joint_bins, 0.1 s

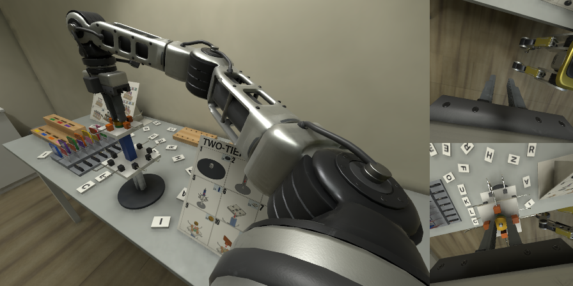R joints 106 36 -90 54 -85 106 106, 561 -313 1071, 0 0 -100, -100 -4 0, 22. L joints 123 47 -96 119 121 -85 -15, 340 124 1076, 1 -17 -98, -100 -5 0, 26. Torso joints 377. Base. Head -58 33. Camera 86 -76 1271, 45 -71 -54, -85 -53 0

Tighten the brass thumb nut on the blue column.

128 128 128 128 128 128 171 51 128 128 128 128 128 128 128 60 128 128 128 128 128 128
